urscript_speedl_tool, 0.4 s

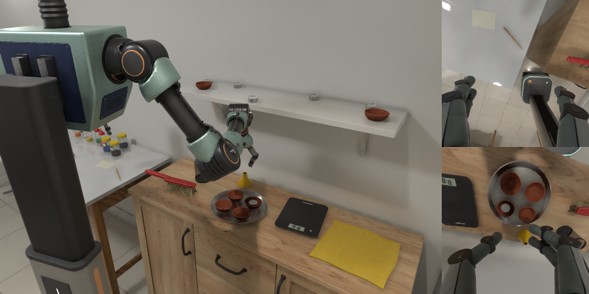R 74 608 1143, 8 97 22, -95 1 31, 43, tips 0 -31 145, 12 30 147, -12 29 146. L -602 561 1409, 0 100 0, 94 0 -33, 126, tips 0 75 145, 12 -74 147, -12 -74 147. Base. Camera 834, -1 43 91, 100 2 0

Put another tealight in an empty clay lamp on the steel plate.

speedl(in_tool([-0.034, 0.046, -0.218, -0.06, 0.00, -0.21]), a=5) # right
rq_move(167) # right
set_thumb([0.000, 0.000, 0.000]) # right
set_index([0.000, 0.000, 0.000]) # right
set_middle([0.000, 0.000, 0.000]) # right
speedl(in_tool([0.000, 0.000, 0.000, 0.00, 0.00, 0.00]), a=5) # left
rq_move(0) # left
set_thumb([0.000, 0.000, 0.000]) # left
set_index([0.000, 0.000, 0.000]) # left
set_middle([0.000, 0.000, 0.000]) # left
set_base([0.000, 0.000, 0.000])
